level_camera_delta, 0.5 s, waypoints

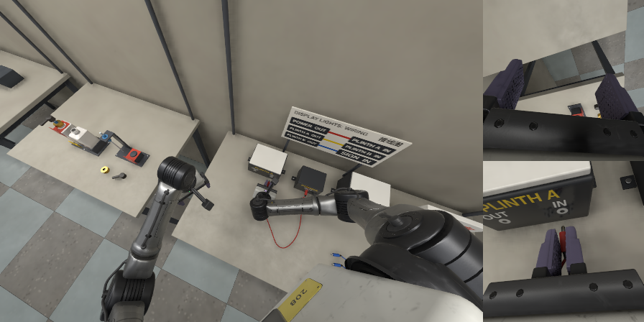R 130 825 266, 32 57 76, 92 0 -39, 10. L -170 605 172, 0 100 0, -80 0 -60, 94. Base. Camera 1698, 0 90 43, 100 0 0

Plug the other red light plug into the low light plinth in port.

R513502525500500500490 L500500500
